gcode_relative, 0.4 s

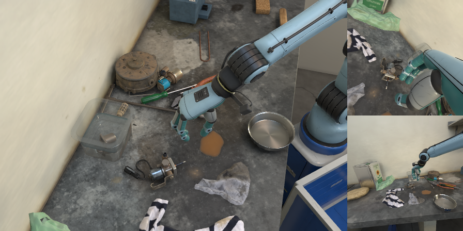R 277 606 1002, 1 0 -100, 35 94 0, 32, tips 18 30 148, 28 80 150, 7 81 149, -12 48 79, -25 47 71. Camera -247 953 1826, 57 -30 -77, -48 -88 -1

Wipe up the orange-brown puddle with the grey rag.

G91 G1 X-45.3 Y-47.7 Z-14.7 A0.2 B0.0 C16.0 S32.5
